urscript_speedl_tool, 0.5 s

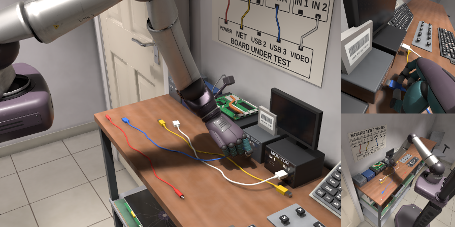R 168 613 893, 33 93 16, 48 -2 -88, 4, tips 18 33 106, 18 60 108, 6 45 62, -10 43 56, -22 42 51. Base. Camera 637, -2 47 88, 100 5 0

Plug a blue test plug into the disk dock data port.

speedl(in_tool([0.008, 0.002, 0.002, 0.01, -0.01, 0.03]), a=5)
rq_move(255)
set_thumb([0.000, 0.000, 0.000])
set_index([0.000, 0.000, 0.000])
set_middle([0.000, 0.000, 0.000])
set_ring([0.000, 0.000, 0.000])
set_little([0.000, 0.000, 0.000])
set_base([0.000, 0.000, 0.000])
